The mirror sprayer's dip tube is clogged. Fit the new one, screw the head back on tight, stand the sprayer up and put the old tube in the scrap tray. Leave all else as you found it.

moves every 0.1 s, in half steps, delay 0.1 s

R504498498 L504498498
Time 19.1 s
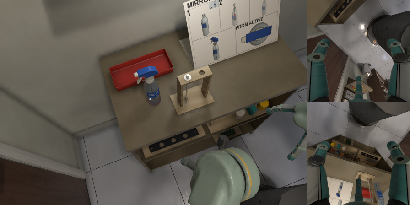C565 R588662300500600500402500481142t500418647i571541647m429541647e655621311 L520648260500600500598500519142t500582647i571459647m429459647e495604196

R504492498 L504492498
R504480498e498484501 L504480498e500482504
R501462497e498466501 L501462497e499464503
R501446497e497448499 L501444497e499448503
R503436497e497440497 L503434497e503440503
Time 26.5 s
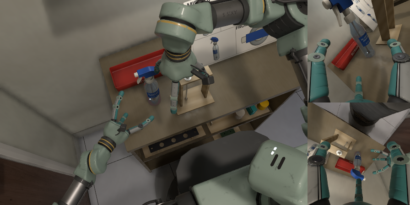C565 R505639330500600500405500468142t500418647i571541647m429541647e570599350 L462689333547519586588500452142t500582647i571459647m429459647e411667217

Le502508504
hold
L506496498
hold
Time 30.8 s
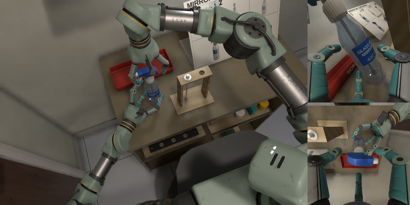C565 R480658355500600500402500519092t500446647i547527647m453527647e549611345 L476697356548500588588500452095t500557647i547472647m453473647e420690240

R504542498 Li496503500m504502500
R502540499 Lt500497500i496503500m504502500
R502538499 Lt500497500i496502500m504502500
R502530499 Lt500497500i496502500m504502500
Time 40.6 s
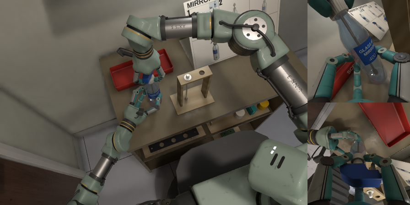C565 R481669355501600500574499567027t500475645i516512646m484511646e550608344 L476697356548500588588500452042t500551646i510486643m486486643e420691239

R498492496499386503500
R500492496499386503500e496506500
R500492496499386503500
R500494496499388503500t500522490i464482472m537480469
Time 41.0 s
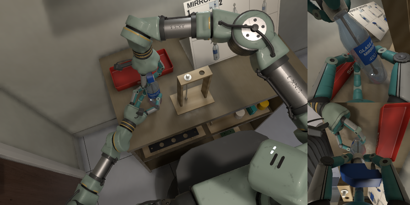C565 R480669355501600501507499600027t500475645i516512646m484511646e550608344 L476696356548500588588499452042t500551646i510486643m486486643e420691239

R500496496498390501500
R500494496498406501500
R502494495498428501500
R503494497498456501500
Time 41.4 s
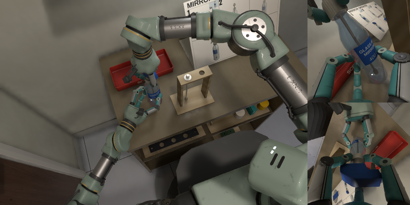C565 R480669355500600501455499589027t500475645i516512646m484511646e550608344 L476697356548500588588499452042t500551646i510486643m486486643e420691239

hold
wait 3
Rt500511496i480490489m521489488
Rt500499500i499500500m501500500
Rt500499500i501501500m499501500
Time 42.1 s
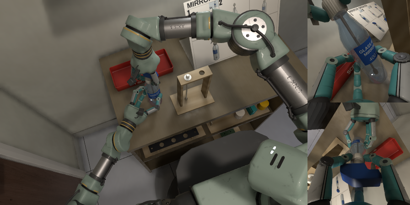C565 R480669355500600501443500582028t500474645i517512646m483511646e550607344 L476697356548500588588499452042t500551646i510486643m486486643e420691239

Rt500498500i502501500m499501500
Rt500497499i502502499m498501499
Rt500491500i510505499m491505499
Rt500480501i518509500m480510499
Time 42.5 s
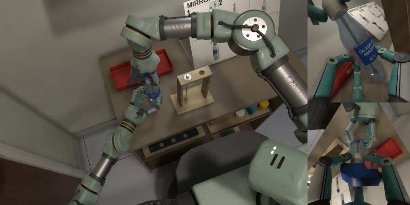C565 R480668355500600500443500582035t500471645i519513646m480513646e550607344 L476697356548500588588499452042t500551646i510486643m486486643e420691240

Rt500475501i524512501m476513500
Rt500473501i525513501m475513501
Rt500474500i525514500m476513500
Rt500484500i518510499m483509500
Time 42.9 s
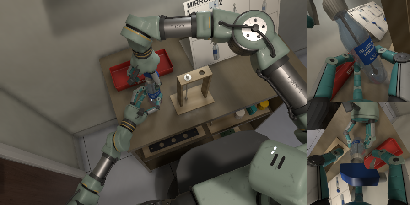C565 R480668355500600500443500582093t500442647i545527647m454527647e550607344 L476697356548500588588500452042t500551646i510486643m486486643e420691240

Rt500494500
hold
hold
Ri501500500
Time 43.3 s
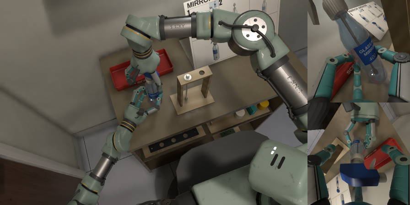C565 R480668355500600500443500582121t500432647i559534646m441534647e550607344 L476697356548500588588500452042t500551646i510486643m486486643e420691240

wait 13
R501500497
hold
hold
hold
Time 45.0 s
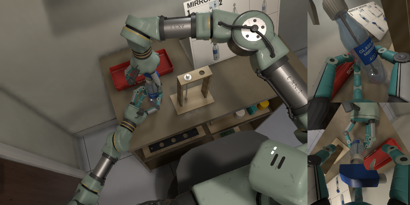C565 R480669355500600500443500582121t500432647i559534646m441534647e549608343 L476697356548500588588500452042t500551646i510486643m486486643e420691240

R507492497500516500500
R513486495500536500500
R512486497500570500500
R509492496500598500500
R504498498500618500500
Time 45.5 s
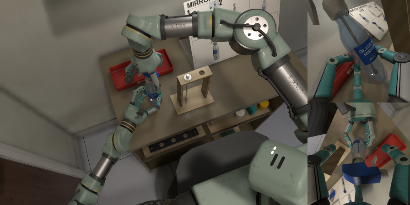C565 R481667355500600500467500594121t500432647i559534646m441534647e551607344 L476697356548500588588500452042t500551646i510486643m486486643e420691240

R504500498500624500500
R504498500500626500500
R506498498500626500500
R506498498501628502500
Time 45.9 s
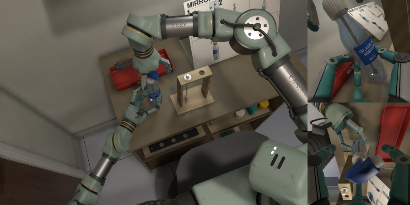C565 R481667355500600500539500592121t500432647i559534646m441534647e551607344 L476697356548500588588500452042t500551646i510486643m486486643e420691240

R504498498501628502500e498512505
R504498498500628500500
R502498499500626500500
R502496499500626500500
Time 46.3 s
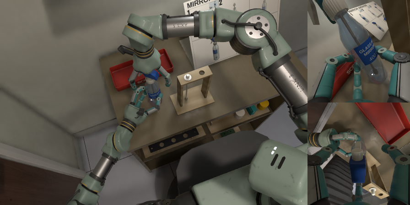C565 R481668355500600500592500539121t500432647i559534646m441534647e551608345 L476697356548500588588500452042t500551646i510486643m486486643e420691240

R502496499500626500500
R504496498500626500500
R504498498500626500500e497516503
R504498498500628500500
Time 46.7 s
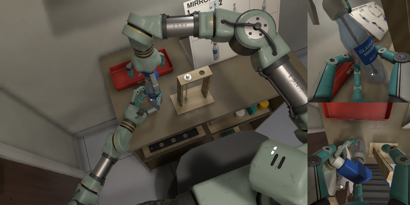C565 R481667355500600500597500474121t500432647i559534646m441534647e551609345 L476697356548500588588500452042t500551646i510486643m486486643e420691240

R504498498500628500500
R502498499500628500500
R502498499500626500500
R502498499500626500500
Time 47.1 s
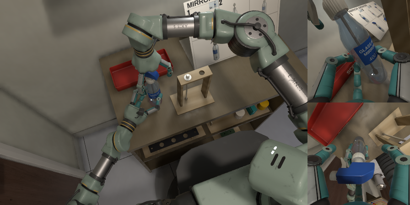C565 R481667355500600500552500414121t500432647i559534646m441534647e551611346 L476697356548500588588500452042t500551646i510486643m486486643e420691240

R504496498500626500500
R504496498500626500500
R504498498500626500500
R504498498500626500500e493520503
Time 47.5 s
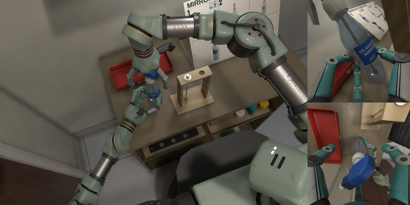C565 R481667355500600500469500405121t500432647i559534646m441534647e551613347 L476697356548500588588500452042t500551646i510486643m486486643e420691240

R504500498500628500500
R504498498500628500500
R504500498500622500500
R504502498500600500500
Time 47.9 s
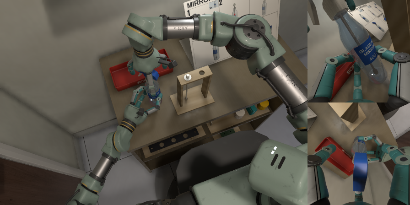C565 R481667355500600500412500453121t500432647i559534646m441534647e551616347 L476697356548500588588500452042t500551646i510486643m486486643e420690240

R504508498500572500500
R504506498500540500500
hold
hold
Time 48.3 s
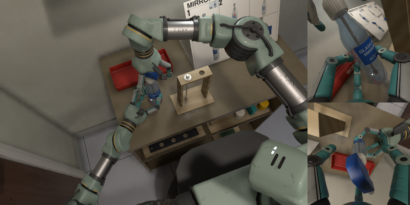C565 R481669355500600500400500491121t500432647i559534646m441534647e551617348 L476697356548500588588500452042t500551646i510486643m486486643e420690240

hold
R501498497t500504500i495497500m504498500
R500498496t500505500
R500498494i495497500m504498500
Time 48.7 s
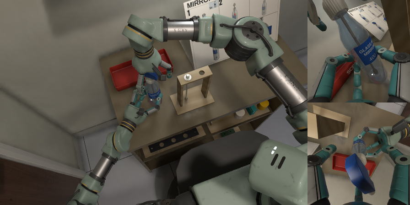C565 R481669355500600500400500493117t500433647i557533646m442533647e551617348 L476697356548500588588500452042t500551646i510486643m486486643e420690240

Rt500503500i495497500m505497500
Ri494497500
Rt500502500i495497500m505497500
Rt500503500i495497501m505497500
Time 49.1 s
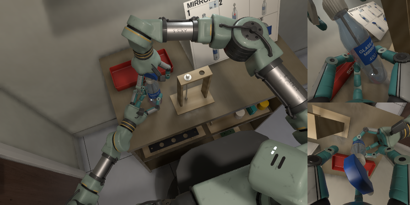C565 R480669354500600500400500492104t500438647i550529646m448530646e550617348 L476697356548500588588500452042t500551646i510486643m486486643e420690240

Rt500503500i495497501m505497500
Rt500504500i495497500m505497500
Rt500504500i496498500m505497500
Rt500504500i496498500m505497500
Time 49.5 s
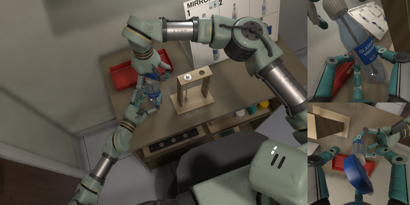C565 R480669354500600500400500492093t500442647i545526647m454527646e550617348 L476697356548500588588500452042t500551646i510486643m486486643e420690240

Rt500504500i496497500m505497500
Rt500504500i496497500m504497500
Rt500504500i496497500m504498500
Rt500504500i496498500m504498500
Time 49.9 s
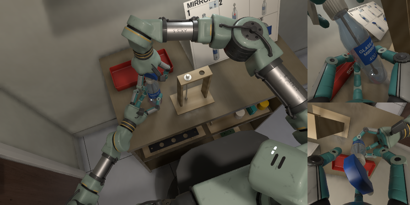C565 R480669354500600500400500492082t500447647i541523647m459523646e550617348 L476697356548500588588500452042t500551646i510486643m486486643e420690240

Rt500505500i496498500m504498500
Rt500505500i495498500m504498500
Rt500505500i496498500m504498500
Rt500505500i496497500m504498500
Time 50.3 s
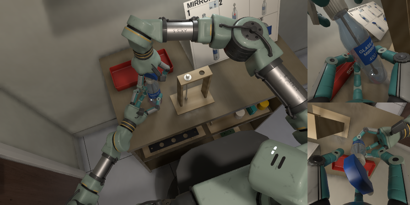C565 R480669354500600500400500492073t500452647i536521647m463522647e550617348 L476697356548500588588500452042t500551646i510486643m486486643e420690240

Rt500505500i496497500m504498500
Rt500505500i496497500m504497500
Rt500505500i495498500m504497500
Rt500505500i495498500m504497500
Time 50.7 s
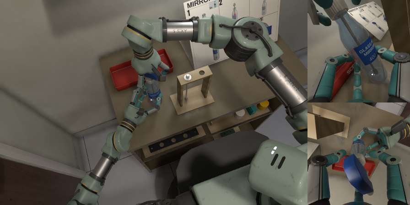C565 R480669354500600500400500492061t500458647i531518647m468518647e550617348 L476697356548500588588500452042t500551646i510486643m486486643e420690240

Rt500505500i495498500m504498500
Rt500505500i496497500m504498500
Rt500505500i496497500m504498500
Rt500505500i496497500m504498500
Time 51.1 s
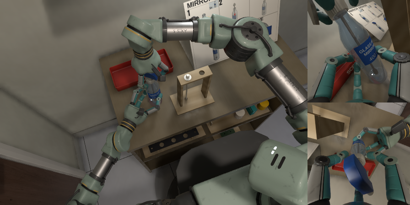C565 R480669354500600500400500492051t500464647i527515647m472516647e550617348 L476697356548500588588500452042t500551646i510486643m486486643e420690240

Rt500505500i495497500m504498500
Rt500505500i495498500m504498500
Rt500505500i495498500m504498500
Rt500505500i495497500m504498500
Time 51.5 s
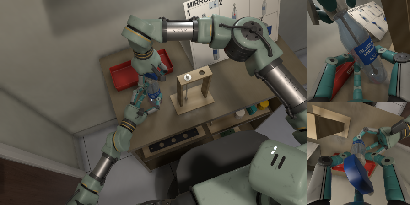C565 R480669354500600500400500492038t500470647i521512647m477514647e550617348 L476697356548500588588500452042t500551646i510486643m486486643e420690240

Rt500501500i495497500m504498500
Rt500499500i500499500m504497500
Rt500511496i487492493m512493494
Rt500524490i473485483m525486485
Rt500526488i469483479m529484481
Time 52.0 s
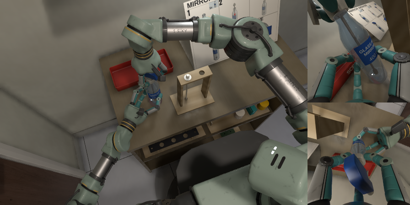C565 R480669354500600500400500492030t500476645i519511647m480511646e551618348 L476697356548500588588500452042t500551646i510486643m486486643e420690240

R504496498500498500500t500521490i469482478m528484481
R504496498500484500500t500522489i466480475m531482478
R506496498500464500500t500525487i464479471m534480474
R506496498500436500500
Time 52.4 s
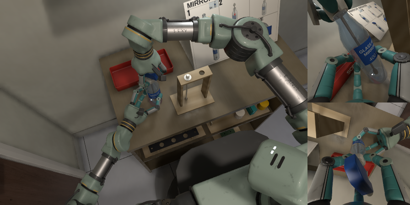C565 R480669354500600500401500484028t500477645i517511646m480510646e551617348 L476697356548500588588500452042t500551646i510486643m486486643e420690240

R504496498500414500500i466479472m536483474
R504496498502398499500i468478473m537485474
R504496498502394499500
R506496498500392500500t500525486m538486474
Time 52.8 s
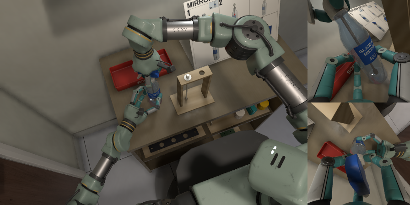C565 R481669354500600500425500434028t500477645i516511646m479509645e551615347 L476697356548500588588500452042t500551646i510486643m486486643e420691240

R504496498501392502500
R504496498501390502500
R504494498501390502500
R506494498500390500500
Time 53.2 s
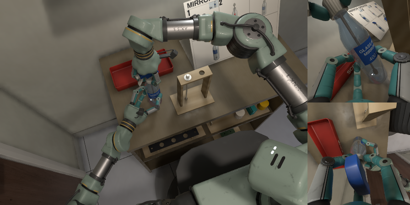C565 R481669354500600500480500402028t500477645i516511646m479509646e551613347 L476697356548500588588500452042t500551646i510486643m486486643e420691240

R504494498500390500500t500525487m538487474
R503494497500390500500
R503494497500392500500
R503494497501392502500e495500498
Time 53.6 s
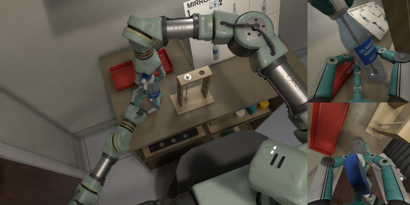C565 R481669354500600500544500410028t500477645i516511646m479510646e551611346 L476697356548500588588500452042t500551646i510486643m486486643e420691239

R504492498501392502500i467477473m539488474
R504494498501406502500
R504494498500426500500
R504494498498456501500
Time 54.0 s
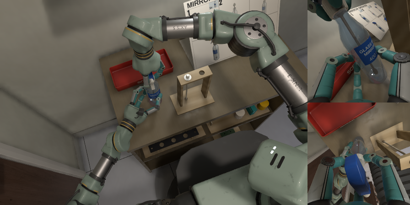C565 R481669354500600500583500444028t500477645i517511646m480510646e551611346 L476697356548500588588500452042t500551646i510486643m486486643e420691239

hold
hold
R503494497501498502500
hold
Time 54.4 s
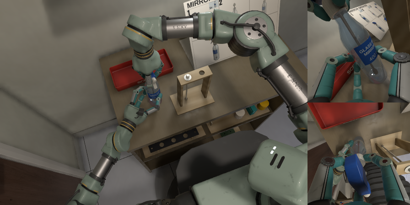C565 R481669355500600500590500456028t500477645i517511646m480510646e551610346 L476697356548500588588500452042t500551646i510486643m486486643e420691239

hold
R504494498500482500500t500524487i467478473m539488473
R504496498500460500500
R504496498500432500500
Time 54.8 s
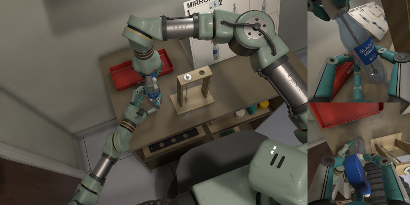C565 R481669355500600500594500465028t500477645i517511646m480511645e551610346 L476697356548500588588500452042t500551646i510486643m486486643e420691239

R502496499498410501500
R502494499498396501500
R502494499501392502500
R503494497501392502500
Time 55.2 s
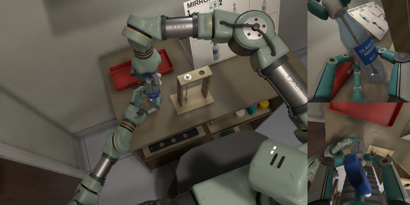C565 R481669355500600500598500521028t500477645i518511646m481511645e551609345 L476697356548500588588500452042t500551646i510486643m486486643e420691239

R503494497501392502500
R504494498498390501500
R504494498498390501500
R504494498500390500500
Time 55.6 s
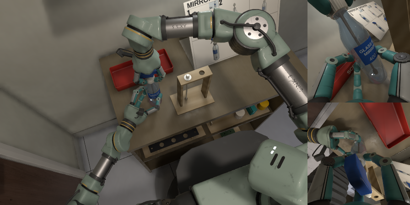C565 R481668355500600500571500570028t500477645i518510646m481511645e551608345 L476697356548500588588500452042t500551646i510486643m486486643e420691239

R504494498500390500500
R503494497500390500500
R503496497498392501500t500523488i465480472m538487473
R503496497498392501500
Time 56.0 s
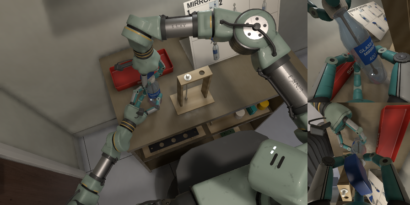C565 R480668355500600500505500600028t500477645i518510646m481512645e551607344 L476697356548500588588500452042t500551646i510486643m486486643e420691239

R501496497500394500500
R502494499500408500500
R501494497500428500500
R504494498500458500500
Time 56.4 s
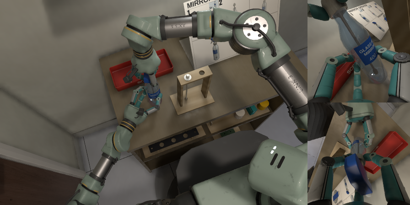C565 R480668355500600500451500587028t500477645i518510646m481512645e550606344 L476697356548500588588500452042t500551646i510486643m486486643e420691239

hold
hold
R504496498
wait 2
R504494498
R504492498
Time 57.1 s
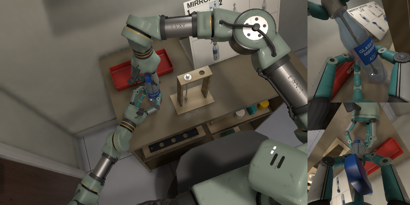C565 R480668355500600500444500583028t500477645i518510646m481512645e550606344 L476697356548500588588500452042t500551646i510486643m486486643e420691239

hold
R504490498t500522489i464481472
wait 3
R506496498t500517493i471484481m529486482
R506498498t500506498i489494495m512496495
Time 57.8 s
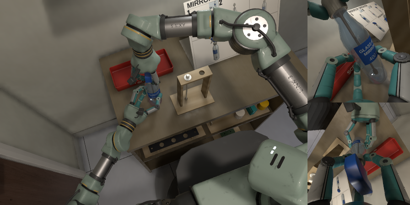C565 R480668355500600500444500583028t500477645i518511646m481512645e550606343 L476696356548500588588499452042t500551646i510486643m486486643e420691240

Rt500499500i501500500m500501500
Rt500499500i502501500m499502500
Rt500497500i502501500m498502500
Rt500497499i503501499m498502499
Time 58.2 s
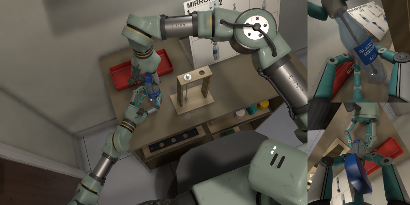C565 R480668355500600500444500583033t500475646i520512647m479512646e551606344 L476697356548500588588500452042t500551646i510486643m486486643e420691240

Rt500486500i513507499m489507500
Rt500478501i520511500m482510501
Rt500473501i524514500m476513501
Rt500473500i525514500m475514500
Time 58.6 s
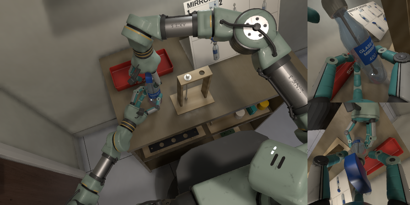C565 R480668355500600500444500583065t500457646i534520647m467520647e550606344 L476697356548500588588500452042t500551646i510486643m486486643e420691240

Rt500479500i520512500m479512500
Rt500488500
hold
hold
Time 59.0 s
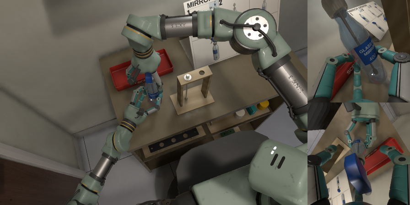C565 R480668355500600500444500583116t500433647i557533647m443533647e550606343 L476697356548500588588500452042t500551646i510486643m486486643e420691240

hold
R503494497500514500500i501500500
R504490494500534500500
R504488494500570500500e496508502
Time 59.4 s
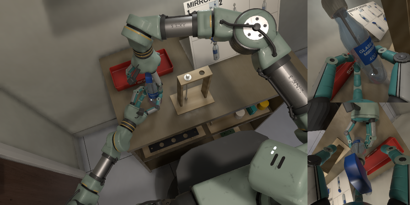C565 R480668355500600500450500587118t500433647i558534647m442533647e550606343 L476697356548500588588500452042t500551646i510486643m486486643e420691240

R503492497500600500500e496510502
R504496498500620500500
R504498498500626500500
R503498497500628500500
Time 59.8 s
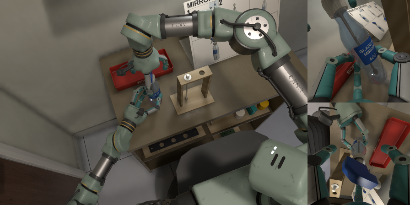C565 R480667354500600500513500599118t500433647i558533647m442533647e550607344 L476697356548500588588500452042t500551646i510486643m486486643e420690240

R504498498500628500500
R504498498500628500500
R504498498500628500500
R504498498500630500500
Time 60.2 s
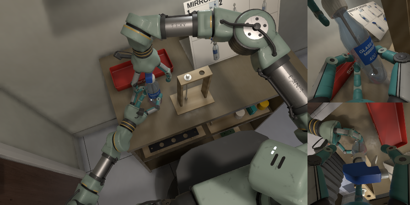C565 R480667354500600499572500570118t500433647i558533647m442533647e550607344 L476697356548500588588500452042t500551646i510486643m486486643e420690240

R504498498500630500500
R504496498500628500500
R504496498500628500500e497514503
R504496498502628499500
